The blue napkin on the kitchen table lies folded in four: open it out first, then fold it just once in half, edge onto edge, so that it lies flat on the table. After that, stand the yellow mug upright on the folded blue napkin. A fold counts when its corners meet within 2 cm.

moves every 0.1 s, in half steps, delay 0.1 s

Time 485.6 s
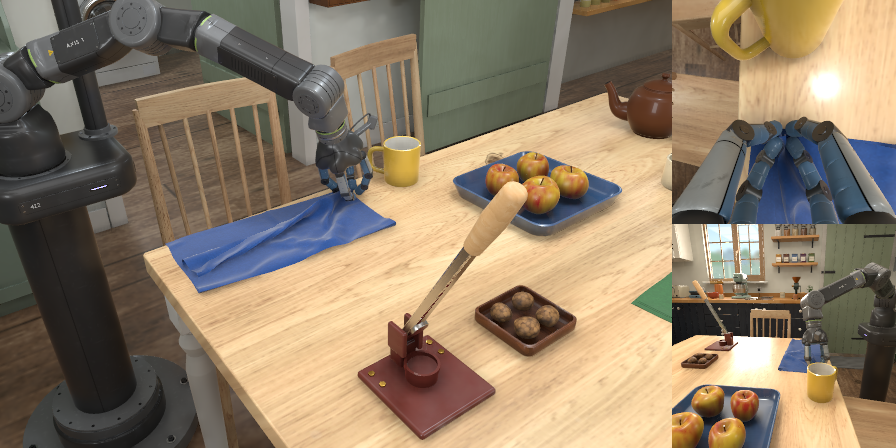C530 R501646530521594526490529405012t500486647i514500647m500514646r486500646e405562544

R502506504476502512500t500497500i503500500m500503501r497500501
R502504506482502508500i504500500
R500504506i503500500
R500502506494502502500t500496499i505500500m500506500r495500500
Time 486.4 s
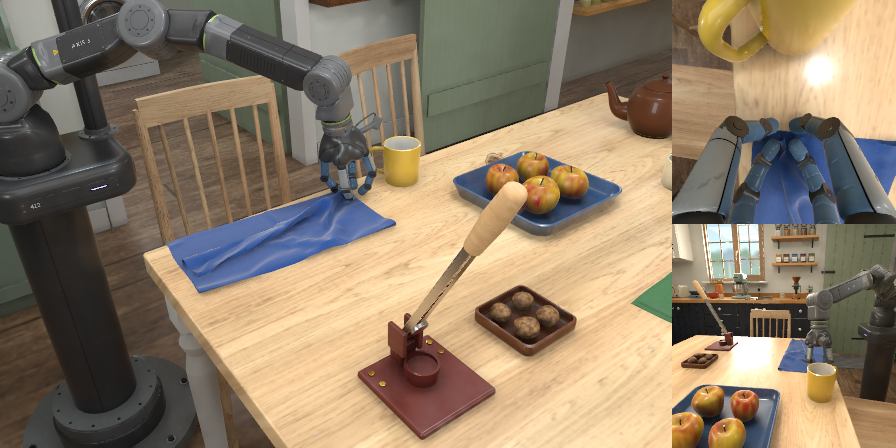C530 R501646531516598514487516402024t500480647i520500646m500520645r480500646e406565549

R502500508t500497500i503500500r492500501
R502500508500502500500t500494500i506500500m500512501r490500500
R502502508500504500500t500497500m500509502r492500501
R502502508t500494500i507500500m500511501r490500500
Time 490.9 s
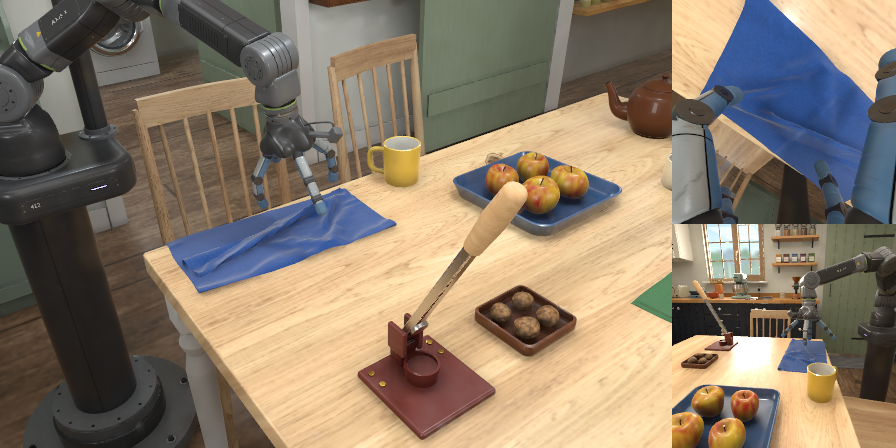C530 R474630500511599508408513463123t500431646i615500629m500570647r385500629e397545549

R413500411510586508500t500507500m500489499
R413500411510588508500t500508500m500489500
R415500413508586508500t500508500m500488500
R413500411508586508500t500507500m500488500
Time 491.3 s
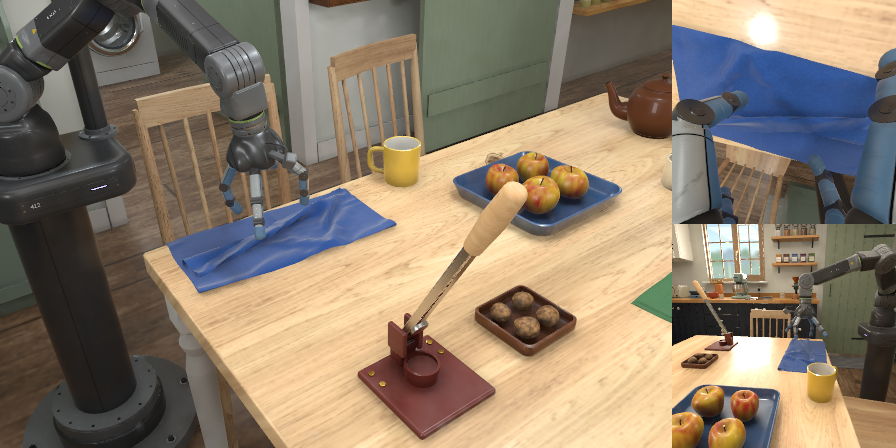C530 R462630487511599508401510507102t500438646i615500629m500556646r385500629e395542547

R413500411508586508500t500507500m500488500e502502478
R415504415508584508500t500507500m500488500
R421508419508578506500t500509500m500488500
R435512435506560506500t500512500m500488500
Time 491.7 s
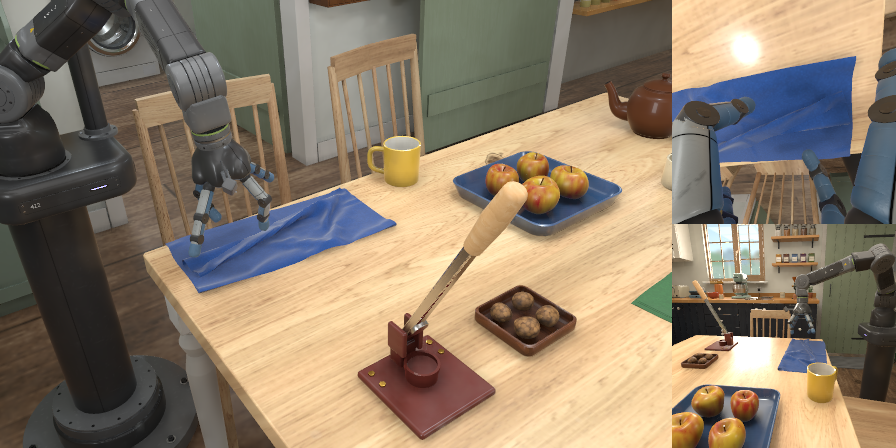C530 R449630474510599507413505549080t500447646i615500629m500543647r385500629e395542543

R452514450504542504500t500512500m500488500
R466516466502528504500t500512500m500488500
R474518474500518502500t500512500m500488500
R478520478500514502500t500512500m500487500
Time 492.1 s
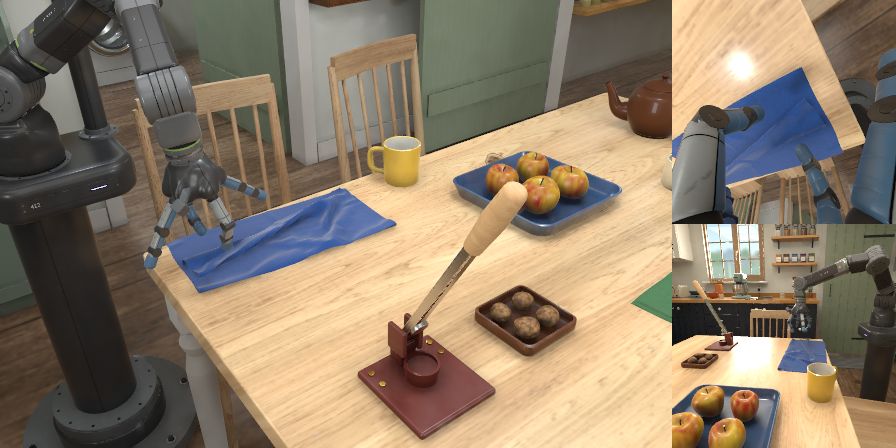C530 R440632465510599507430502571052t500461646i615500629m500529647r385500629e395543539

R480524480500512500500t500512500m500489500
R480526480502510500500t500512500m500494499
R482524482502510500500t500512500m500496499
R486518486t500502499m500494498r501500500
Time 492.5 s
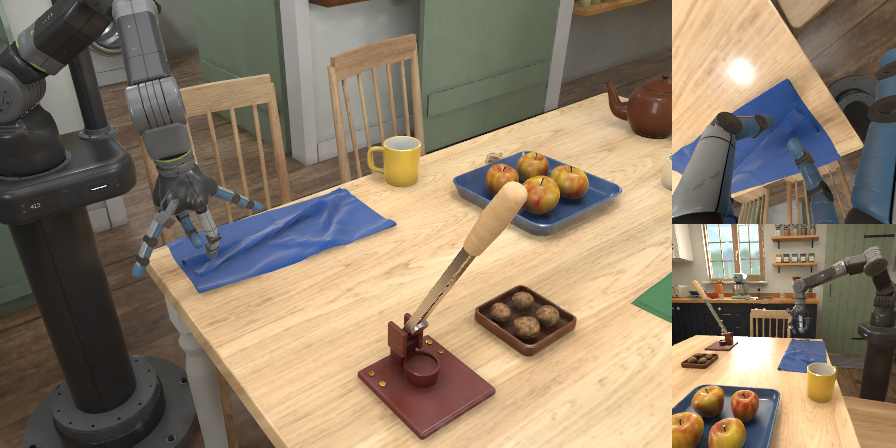C530 R437635462510599507435501576025t500475647i615500629m500517647r385500629e396544538

Rt500511494i496500504m500479489r504500503
Rt500504500i500499500m500500501r500501500
Rt500510496i498500502m500490494r501500501
Rt500495503i501500499m500511505r498500499
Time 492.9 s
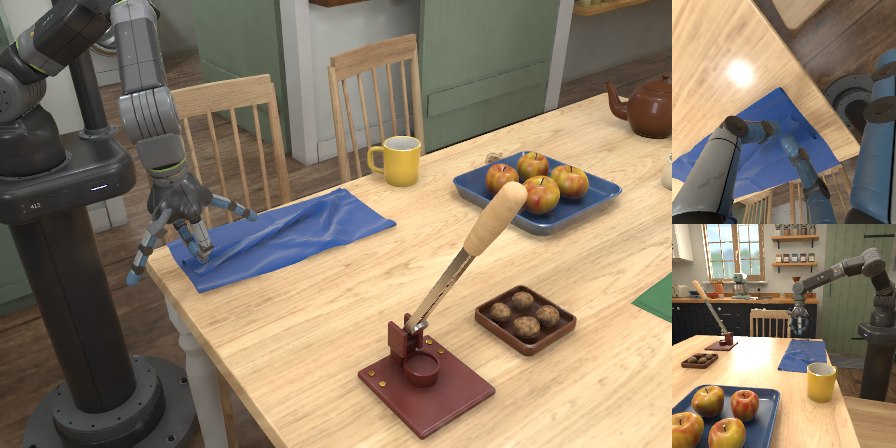C530 R436637461510599507437501578002t500486643i614500630m500504641r387500631e396545536

Rt500497502m500506503
Rt500497503i503500497m500509504
R500500500m500505502
R500504500500502502500
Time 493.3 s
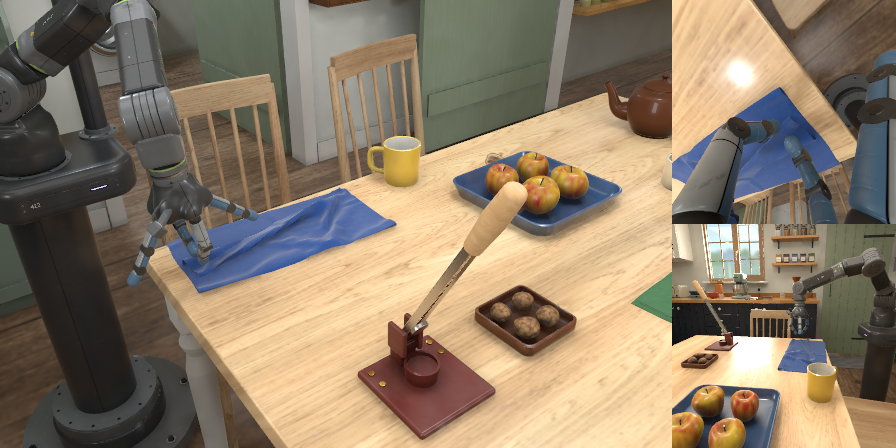C530 R435637461510599507437501578013t500484646i613500631m500512646r385500629e396545536

R498524500502508506500i503500497
R496544500502516510500
R496552500504516510500
R498550500502512508500
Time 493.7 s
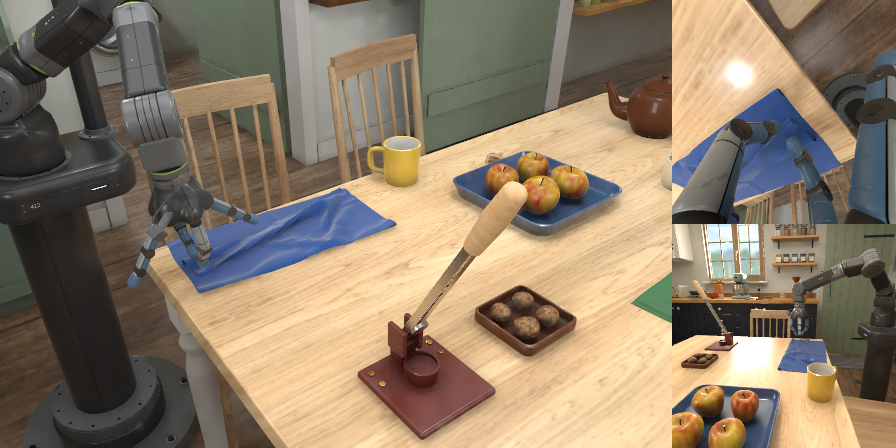C530 R435639461508599508440499580014t500485646i612500631m500515646r385500629e397547536

R500538500
R500530500500504502500
R500520500
hold
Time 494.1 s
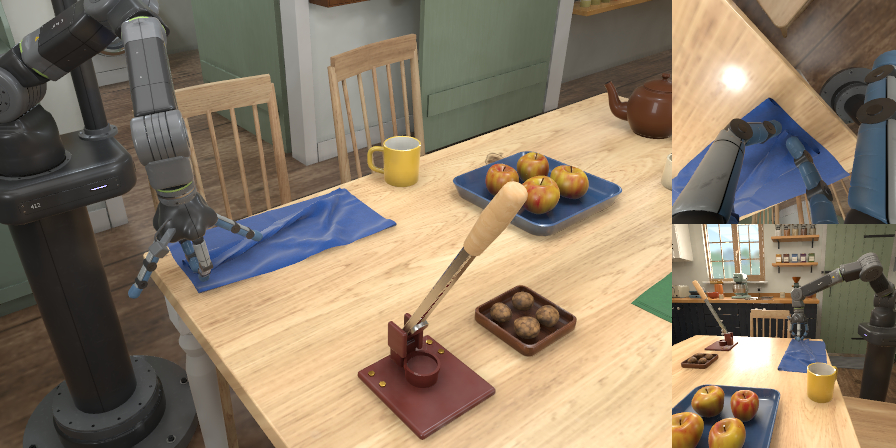C530 R435646461505600508444496583014t500485646i612500631m500515646r385500629e400551535

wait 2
Rt500496501m500503501
R500504502498498500500t500495501m500505501
Rt500493501m500507501
R498504502t500493501
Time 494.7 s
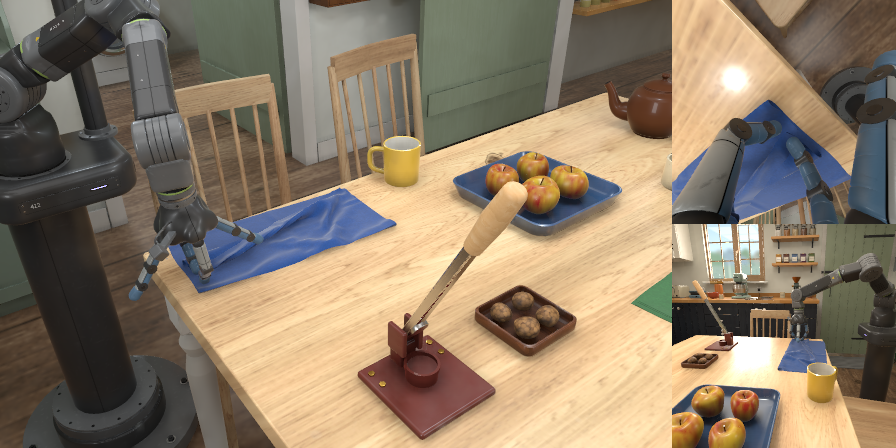C530 R435647461505600508445496583015t500485646i612500631m500515646r385500629e400551535

R498504502t500490501m500509501
Rm500509501
Rt500489502m500511501
Rt500489502m500511501
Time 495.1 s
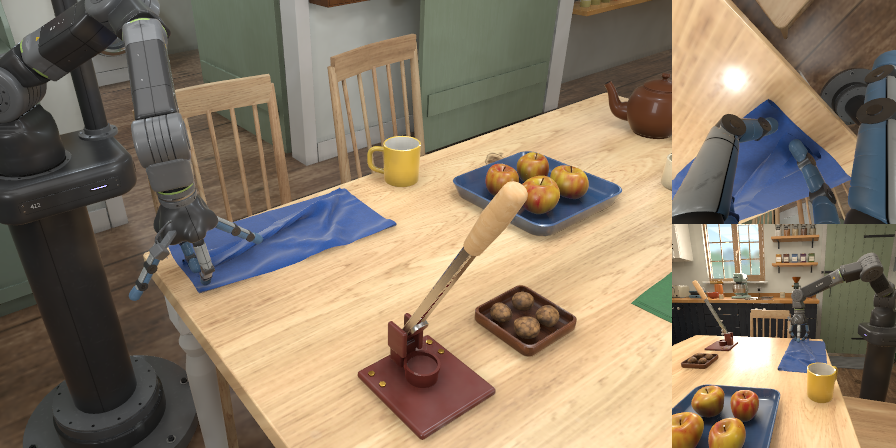C530 R435647461505600507444497583026t500479645i612500631m500521646r385500629e400551535

R498502502498498498500t500488502m500511501
Rt500487502m500511501
hold
Rt500489501m500508501
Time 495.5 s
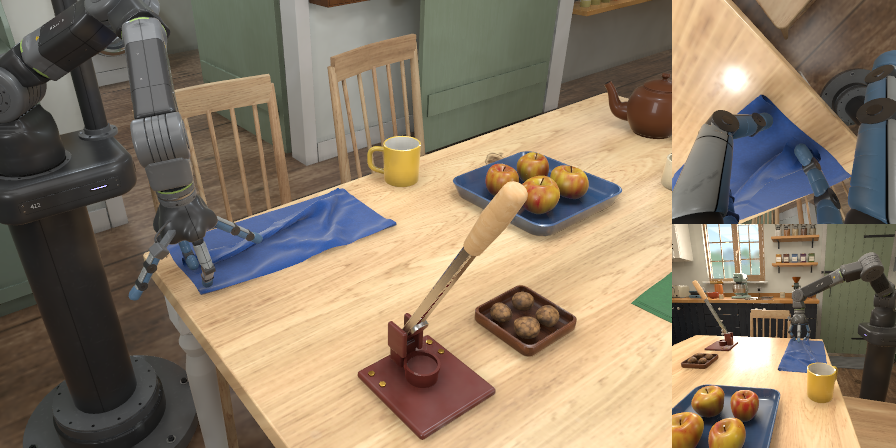C530 R435647461506600507444498583045t500470646i612500631m500531646r385500629e399550536

Rt500496500i502500498m500502500
R500504502t500511497i500500499m500485495r502500502
Rt500525491i498500502m500468486r504500504
Rt500534483i496500503m500456474r507500506
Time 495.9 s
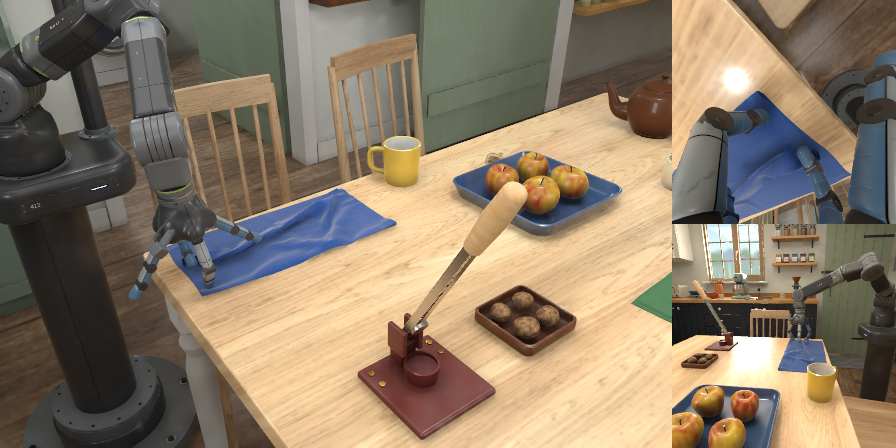C530 R435647461506600506443498582051t500466646i611500632m500533646r386500630e399550536

Rt500525486i495500504m500467479r507500506
R500500500t500481508i505500496m500523511r496500497
Ri507500494r495500496
Ri505500495r496500496
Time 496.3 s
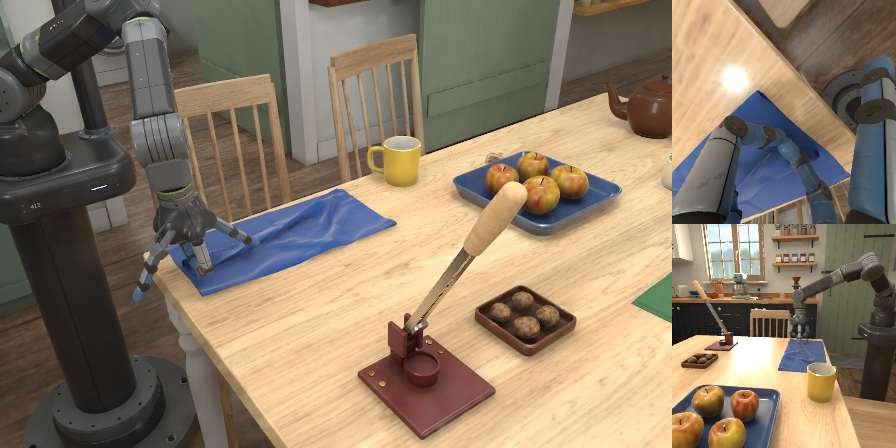C530 R435647461506600506443498582000t500490637i608500635m500503633r392500635e399550536

Rt500493502i504500496r496500497
Rt500496501i504500496m500507502
Rt500496500i504500496m501506502
Rt500495500
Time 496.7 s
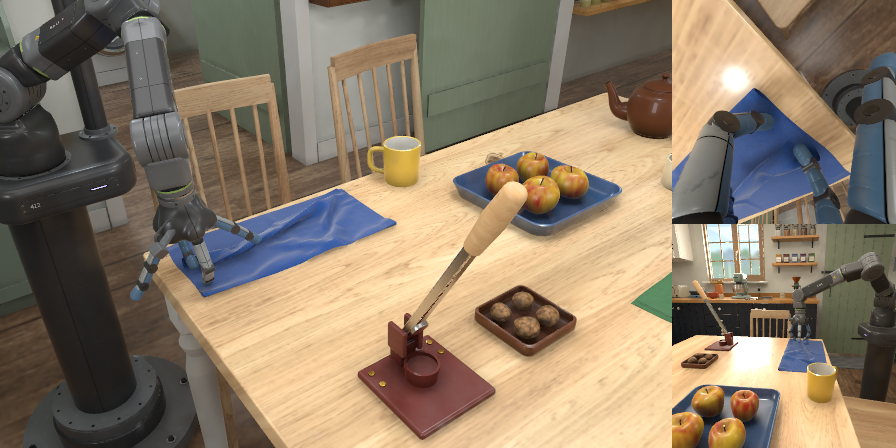C530 R435647461506600506443498582040t500473645i610500633m500529645r386500630e399550536

Rt500495500m501507502
R498504502498498500500t500496501m501508502
Rt500496501m501511502
R496504504t500498501i504500496m501511502
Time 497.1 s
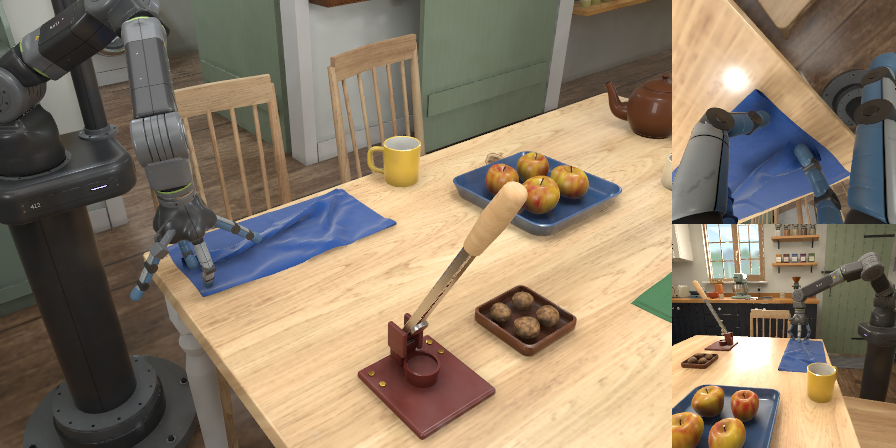C530 R435647461506600506443498582048t500467645i610500633m500531646r386500629e399550536

R494504504500498500500t500495501m501514502
R494504506500498500500t500497501m501512502
R494504506t500492501m501515502
R494506508498498498500t500495501i504500496m501511502
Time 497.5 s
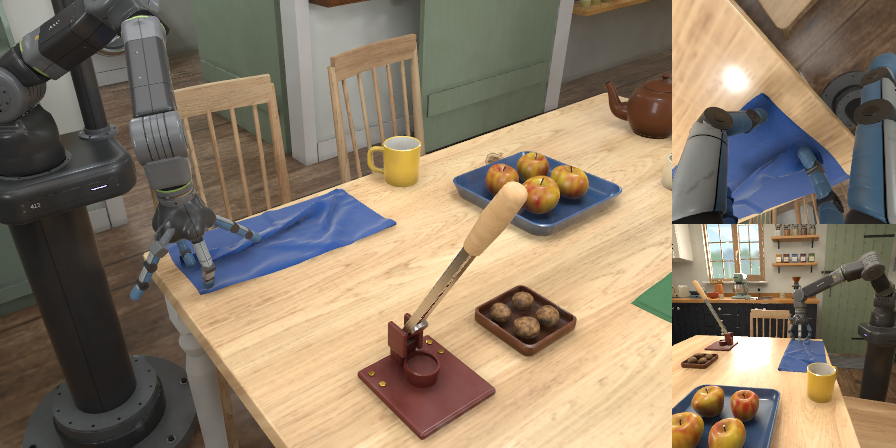C530 R434647461506600506442499582058t500463646i610500633m500538646r386500629e399550537

R494506508t500490500m500515501
R492506508498496498500t500494500m500511501
Rt500492499m501516500
R492506506t500498500i504500496m501513500
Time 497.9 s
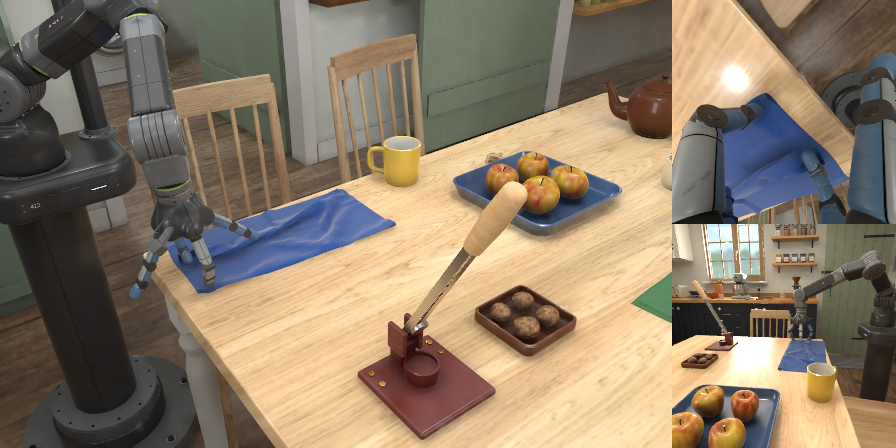C530 R434647462507600506442500581075t500455647i610500634m500546647r386500629e399549538

R492506506500498500500t500497500m501515500
R492506506t500498500m501512500
R494506506498498500500t500496500m501511500
R494506506498496500500t500496500
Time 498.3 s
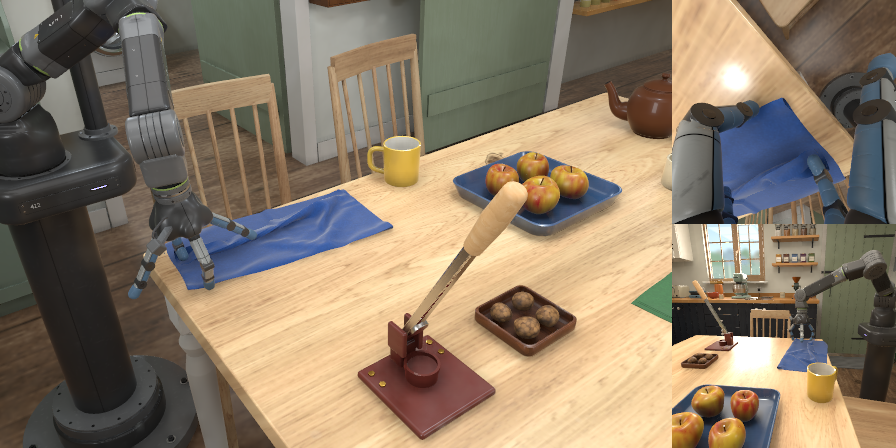C530 R433647463507600506440499580090t500451647i609500634m500557646r386500629e398548538

R494504506t500496500i504500497m501506500
R494504506t500495500m501505500
R494504506498498498500t500495500
R494504506498498498500t500496500i504500496m502503501
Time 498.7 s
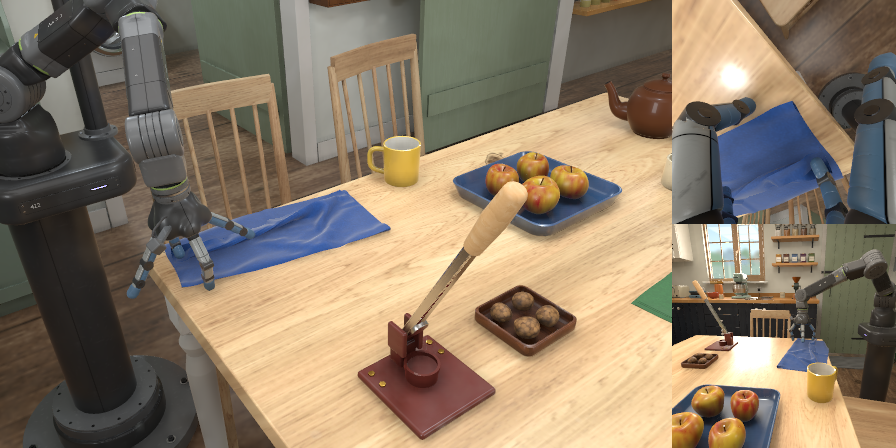C530 R432647464506600506439499579101t500446647i610500633m500563646r386500629e398548539

R494504506t500496500m502504501
R494504506t500497500i504500497m502503501
R492506506498498498500t500495500m501505501
R492506506498496498500m501503501
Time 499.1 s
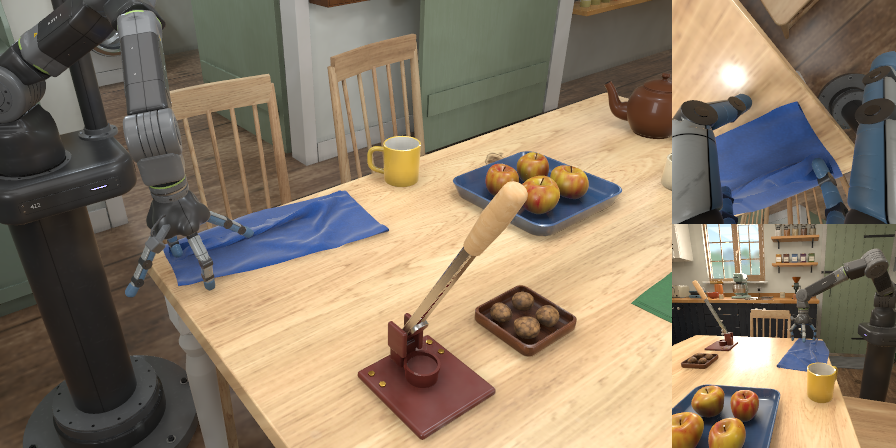C530 R431647465507600506439500579108t500441647i611500632m500565646r386500629e398547539

R492506506t500495500i501500499m501506500
R492506506t500497500m501503500
R492506506498498500500t500495500m501507500
Rt500498500m501503500
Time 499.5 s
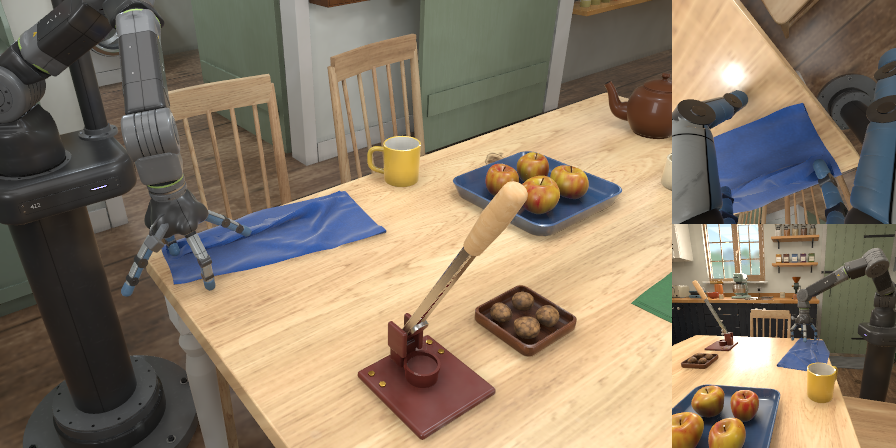C530 R430647465507600506437500578117t500436647i615500629m500569646r386500629e397546540

R494506504498498498500t500494500m501507500
R494506504498496498500t500498500m501503500
R494506506t500494500m502507500
R494506506t500497500m502503500
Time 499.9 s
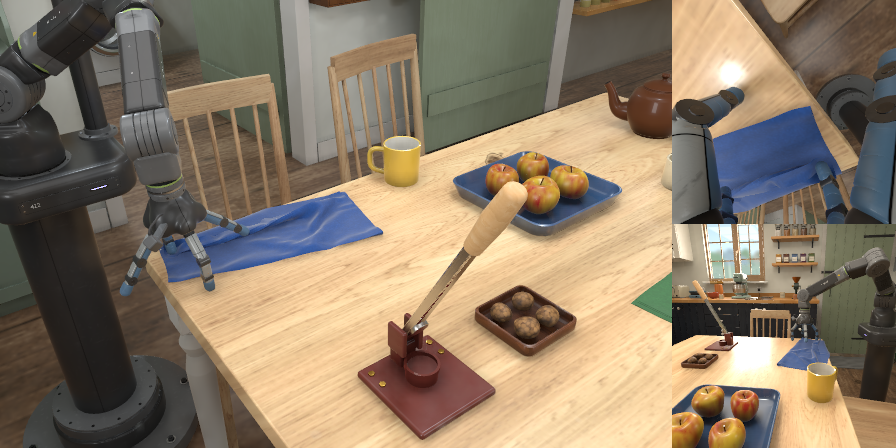C530 R429647466506600506437500577127t500431647i614500629m500574646r386500629e397546540

R492504506498498498500t500493500m502507500
R492504506498498498500t500497500m501502500
R492504504t500494500m501507500
R494504504498498498500t500497500m500502501
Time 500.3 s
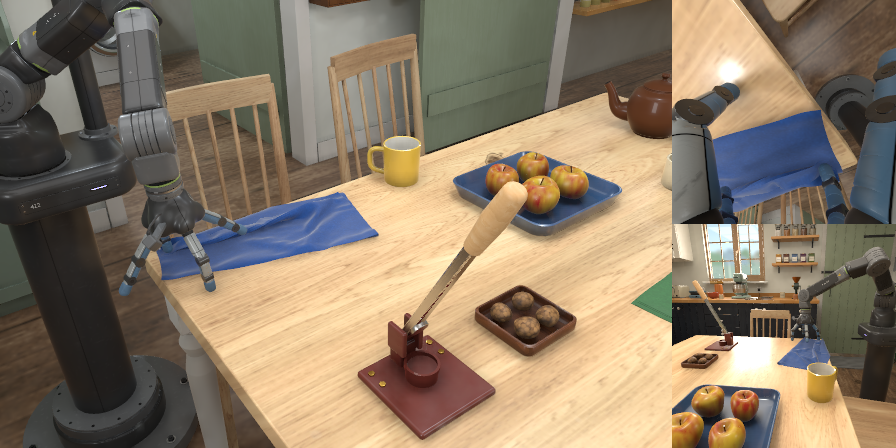C530 R428647467507600506436500577140t500425647i614500629m501580646r386500629e397545541

R494504504t500494500m500506500
R494504504498496498500
R494504504
Rm500499501
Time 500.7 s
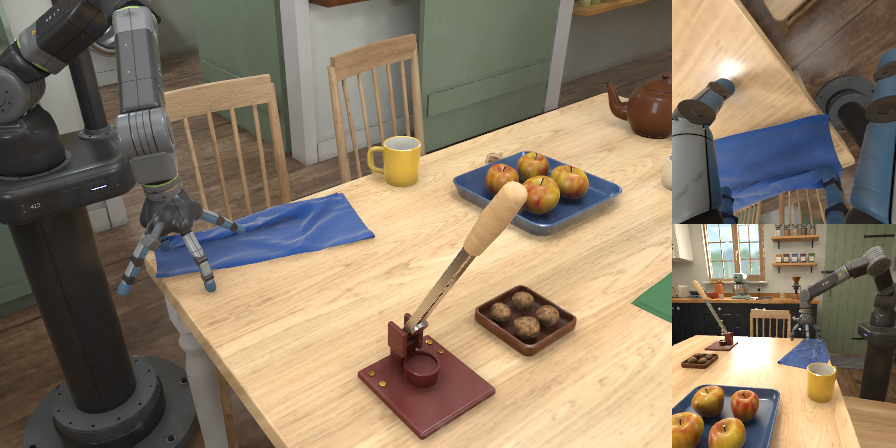C530 R428647467507600506435500576150t500419647i614500629m500587646r386500629e396544541

Rm501497501
Rm501496502
Rm501495502
Rm501494502
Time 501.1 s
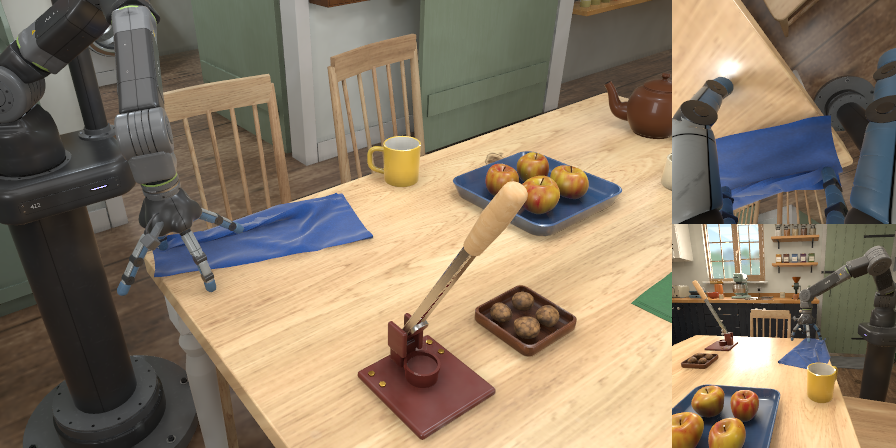C530 R427647468507600506434500575150t500418647i614500629m500587646r386500629e396544541

Rm501495502
R496502502496500498500t500501500m500495501
R494498506494500496500t500510502i498500502m500482505r502500502
R494496508492502492500t500502500i500500499m500495501r499500500
R498494504490502490500t500503500m501494501e490484524
R504496496488502490500t500499499m501496500
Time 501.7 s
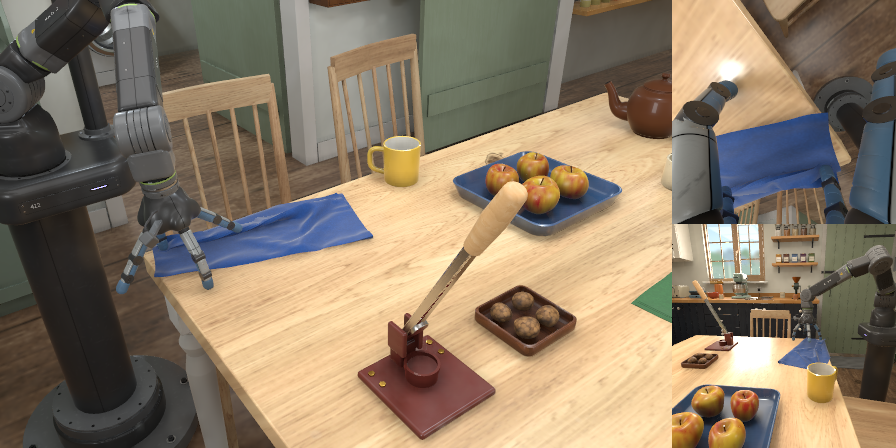C530 R426647468507600505434501575142t500424648i614500630m499582647r386500630e395543542

R512496488490504492500t500501499i502500498m500494500
R520498478492506494500t500502500m500493501
R530500470494506494500t500503499m500492501
R536502462496506496500m500492501
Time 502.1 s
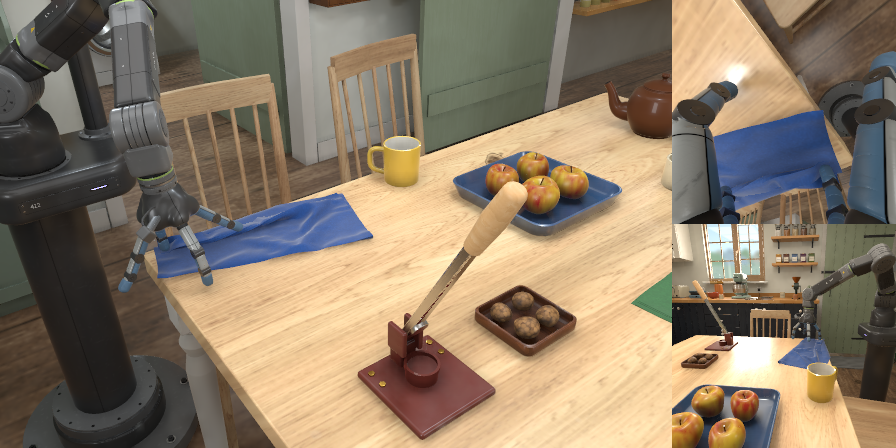C530 R428646467511599500436507576141t500424647i611500633m500581646r386500630e395542544

R540502458496508496500t500502500m500492501
R544504454496508498500t500507500m500492501
R546504454496508498500t500508500m500491501
R546504454498508498500t500508500m500487501
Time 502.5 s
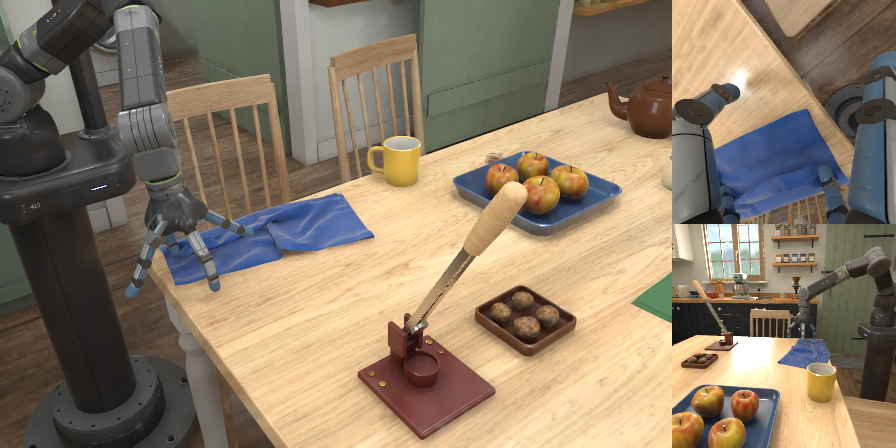C530 R433645461512599499438509578134t500427647i611500632m500577645r386500630e397546541

R544504456498508498500t500506500m500491501
R540504458498508496500t500505500m500491501
R534504464t500504500m500492501
R526504472496506496500t500504500m500492501
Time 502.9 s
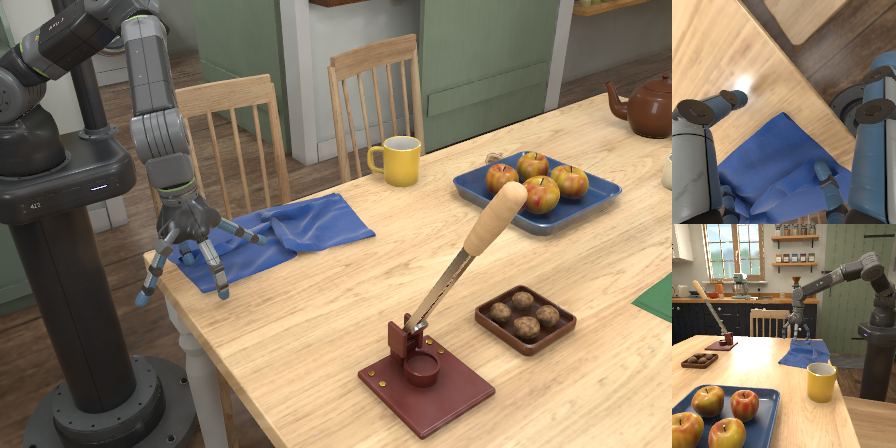C530 R439645455512599498441509581118t500437646i611500632m500571645r386500630e400551535

R518504482t500504500m500491501
Rt500506500
R504506498496502498500m500492501
R500506502t500505500m500488501
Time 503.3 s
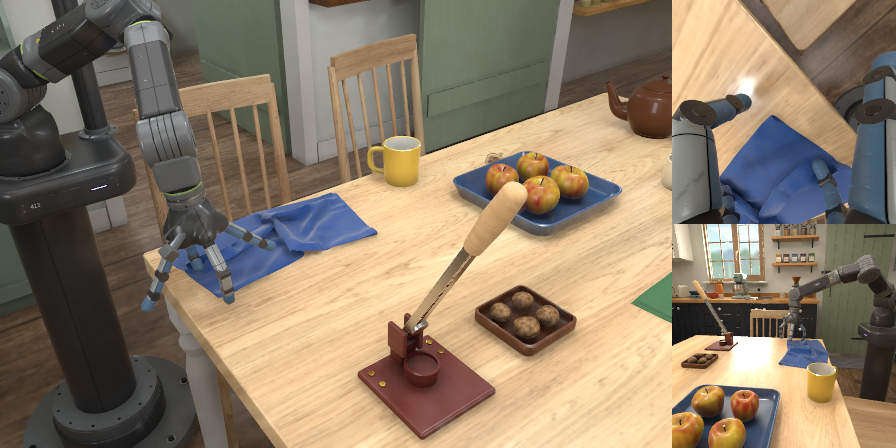C530 R443645452513599497443510582108t500442646i611500632m500566646r386500630e400553533

R496506506t500501500i502500498m500486501r501500500
R496506506496500496500t500511499i499500500m500472498r503500502
R496506506494500496500t500498500i503500497m501496501r499500499
R496504508t500502500i505500496m501496501
